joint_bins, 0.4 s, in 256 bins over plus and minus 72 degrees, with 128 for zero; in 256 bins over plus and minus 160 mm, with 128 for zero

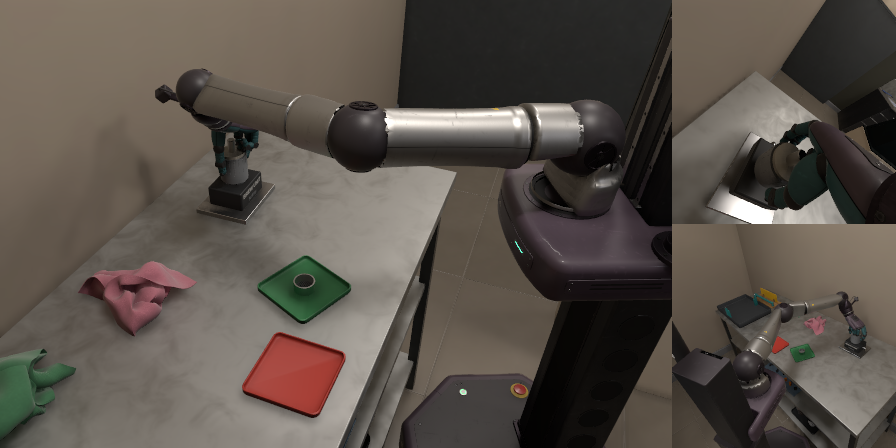R joints -5 86 -80 45 44 77 83, 651 -295 108, 2 0 -100, -43 -90 -1, 66, tips 15 6 124, 24 87 125, 6 87 126, -10 40 66, -21 39 60. Torso joints 730. Base. Camera 483 784 766, -4 -79 -61, -100 4 2

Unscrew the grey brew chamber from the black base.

147 131 131 92 129 156 162 175 128 128 128 128 128 128 128 128 128 128 128 128 128 128 128 128 128 128 128
